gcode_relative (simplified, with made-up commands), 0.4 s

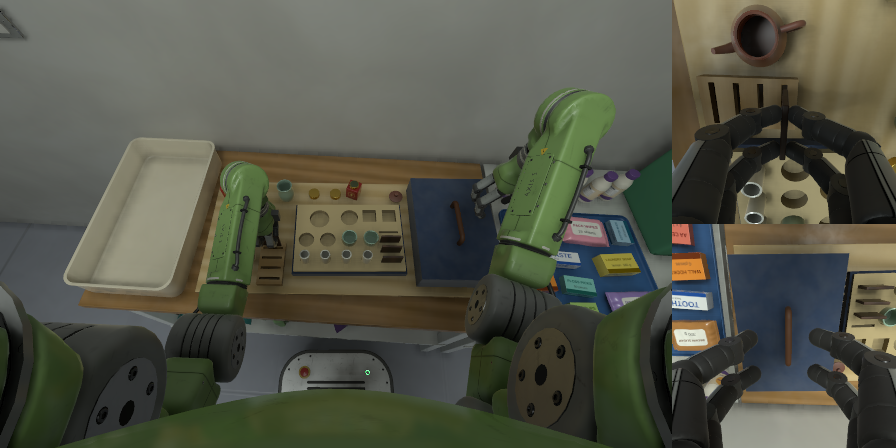R 448 -351 279, 0 0 -100, 0 100 0, 43, tips 18 -30 147, 18 30 147, -18 30 147, -18 -30 147. L 456 185 105, 0 1 -100, 100 -1 0, 2, tips 19 10 146, 18 -9 146, -18 -10 146, -18 8 146. Base. Head 0 62. Camera 98 0 859, 47 0 -88, 0 -100 0

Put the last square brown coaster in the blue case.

T1 G91 G1 X0.0 Y0.0 Z0.0 A0.0 B0.0 C0.0 S43.9
T2 G91 G1 X8.6 Y-70.2 Z28.8 A0.0 B0.0 C0.0 S0.0
